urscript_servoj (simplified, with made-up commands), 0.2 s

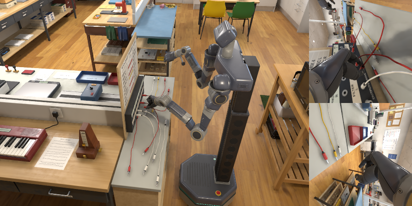R joints 74 30 -25 106 30 -78 -72, 426 -567 191, 23 -67 -70, 95 32 0, 12, tips 15 28 125, 15 66 125, 6 43 74, -10 40 66, -21 39 60. L joints 11 20 -34 99 31 -62 -80, 532 -5 101, 71 -1 -71, 1 100 0, 1, tips 12 -36 124, 16 -60 125, 7 -45 63, -10 -42 56, -22 -42 51. Torso joints 663. Base. Camera 316 1390 1222, 9 -79 -61, -99 -11 -1
right: servoj([1.2855, 0.5209, -0.4301, 1.8422, 0.5268, -1.3549, -1.2518])
right: rq_move(223)
right: set_thumb([0.015, 0.028, 0.125])
right: set_index([0.015, 0.066, 0.125])
right: set_middle([0.006, 0.043, 0.074])
right: set_ring([-0.010, 0.040, 0.066])
right: set_little([-0.021, 0.039, 0.060])
left: servoj([0.1857, 0.3452, -0.5987, 1.7197, 0.5476, -1.0786, -1.3976])
left: rq_move(252)
left: set_thumb([0.012, -0.036, 0.124])
left: set_index([0.016, -0.060, 0.125])
left: set_middle([0.007, -0.045, 0.063])
left: set_ring([-0.010, -0.042, 0.056])
left: set_little([-0.022, -0.042, 0.051])
set_torso([0.663])
set_base([0.000, 0.000, 0.0000])

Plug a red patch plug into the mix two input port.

right: set_middle([0.006, 0.044, 0.074])
right: set_little([-0.021, 0.039, 0.059])
left: servoj([0.1656, 0.3492, -0.5979, 1.7212, 0.5006, -1.0726, -1.3388])
left: rq_move(255)
left: set_thumb([0.013, -0.043, 0.121])
left: set_index([0.017, -0.053, 0.123])
left: set_ring([-0.011, -0.043, 0.056])
left: set_little([-0.021, -0.041, 0.051])
set_base([0.000, 0.000, -0.0002])
